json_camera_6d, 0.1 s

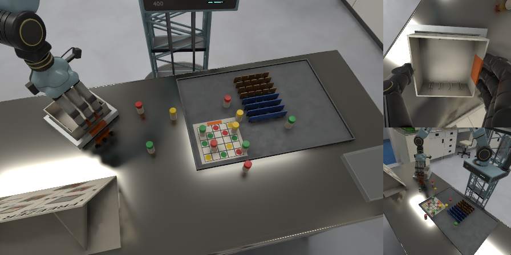R -356 -68 776, 4 51 86, 79 51 -34, 127, tips 0 -77 176, 30 74 179, 0 74 179, -30 74 179. Camera 1583, 0 -51 -86
{"arm": {"position": [-0.356, -0.068, 0.776], "rotation": [0.607, -0.697, 0.382, 0.794, 0.506, -0.338], "gripper": 0.127, "thumb": [0.000, -0.077, 0.176], "index": [0.030, 0.074, 0.179], "middle": [0.000, 0.074, 0.179], "ring": [-0.030, 0.074, 0.179]}}

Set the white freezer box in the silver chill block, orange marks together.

{"arm": {"position": [-0.354, -0.065, 0.780], "rotation": [0.608, -0.687, 0.399, 0.794, 0.517, -0.319], "gripper": 0.112, "thumb": [0.000, -0.055, 0.178], "index": [0.030, 0.062, 0.181], "middle": [0.000, 0.061, 0.180], "ring": [-0.030, 0.060, 0.181]}}
